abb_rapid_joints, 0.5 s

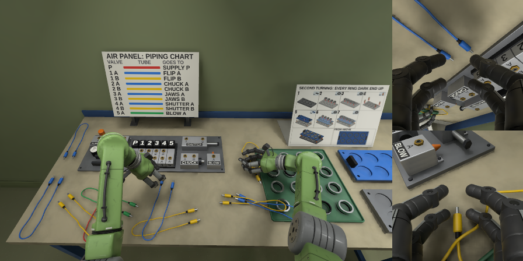R joints 25 5 52 23 87 -94 23, 622 -219 34, 46 72 -53, 84 -54 0, 21, tips 19 -19 147, 18 18 147, -18 19 147, -18 -18 146. L joints 5 -25 71 68 64 -127 -99, 504 155 97, 21 -30 -93, 82 58 0, 29, tips 18 23 147, 18 -23 147, -18 -23 147, -18 23 146. Torso joints 778. Base. Head 0 46. Camera 114 0 746, 70 0 -72, 0 -100 0
T_ROB_R: MoveAbsJ [25.3,5.3,52.1,22.7,87.5,-94.1,23.5], vmax, fine, tool0;
T_ROB_R: g_MoveTo 20.9;
T_ROB_R: Set_thumb [18.5,-18.6,146.9];
T_ROB_R: Set_index [18.4,18.3,146.7];
T_ROB_R: Set_middle [-18.4,18.7,146.6];
T_ROB_R: Set_ring [-18.4,-18.3,146.4];
T_ROB_L: MoveAbsJ [5.2,-24.7,71.1,67.5,64.5,-127.3,-98.9], vmax, fine, tool0;
T_ROB_L: g_MoveTo 29.2;
T_ROB_L: Set_thumb [18.4,22.5,146.7];
T_ROB_L: Set_index [18.4,-22.7,146.8];
T_ROB_L: Set_middle [-18.4,-22.9,146.5];
T_ROB_L: Set_ring [-18.4,22.7,146.2];
Set_torso [777.5];
Set_base [0.0,0.0,0.0];
Set_head [0.0,45.7];

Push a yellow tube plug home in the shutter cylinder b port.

T_ROB_R: MoveAbsJ [26.9,5.5,51.2,22.3,87.9,-95.1,22.2], vmax, fine, tool0;
T_ROB_R: g_MoveTo 20.8;
T_ROB_R: Set_thumb [18.5,-18.7,146.9];
T_ROB_R: Set_index [18.4,17.9,146.7];
T_ROB_R: Set_middle [-18.4,18.8,146.5];
T_ROB_R: Set_ring [-18.4,-17.9,146.4];
T_ROB_L: g_MoveTo 29.1;
T_ROB_L: Set_thumb [18.4,22.6,146.7];
T_ROB_L: Set_index [18.4,-23.0,146.9];
T_ROB_L: Set_middle [-18.4,-23.1,146.5];
T_ROB_L: Set_ring [-18.4,22.8,146.2];
